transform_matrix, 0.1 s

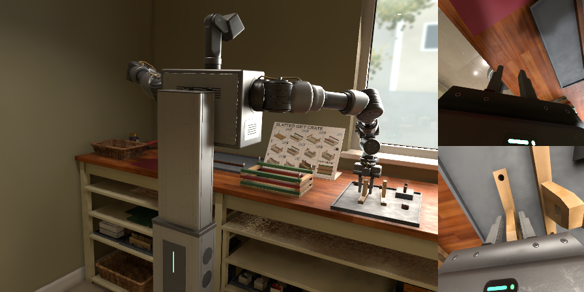R 569 -503 36, 0 0 -100, 1 -100 0, 33. L 436 459 211, 0 0 -100, 70 -71 0, 33. Base. Camera -1051 -722 515, 83 52 -19, 53 -85 3
right matrix: 1.000 0.008 -0.001 0.569 0.008 -1.000 -0.002 -0.503 -0.001 0.002 -1.000 0.036; gripper: 0.033
left matrix: 0.710 0.704 0.002 0.436 0.704 -0.710 0.000 0.459 0.001 0.001 -1.000 0.211; gripper: 0.033
base: 0.000 0.000 0.000

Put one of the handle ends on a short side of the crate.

right matrix: 1.000 0.017 -0.002 0.569 0.017 -1.000 -0.002 -0.503 -0.002 0.002 -1.000 0.036; gripper: 0.000
